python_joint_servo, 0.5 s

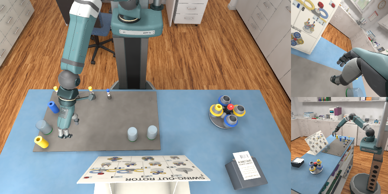R joints 21 53 78 12 0, 718 -233 138, -1 0 -100, 94 -35 -1, 44, tips 15 18 124, 21 76 125, 4 77 125. Torso joints 748. Base. Camera 1039 51 862, -56 5 -83, 2 100 4
arm.servo_j([0.362, 0.934, 1.358, 0.215, -0.004])
arm.gripper.move(0.044)
arm.move_thumb(0.015, 0.018, 0.124)
arm.move_index(0.021, 0.076, 0.125)
arm.move_middle(0.004, 0.077, 0.125)
torso.move(0.748)
base.move(0.000, 0.000, 0.000)

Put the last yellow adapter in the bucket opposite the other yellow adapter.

arm.servo_j([0.502, 1.177, 0.914, 0.406, 0.001])
arm.gripper.move(0.045)
arm.move_thumb(0.015, 0.017, 0.124)
arm.move_middle(0.004, 0.078, 0.125)
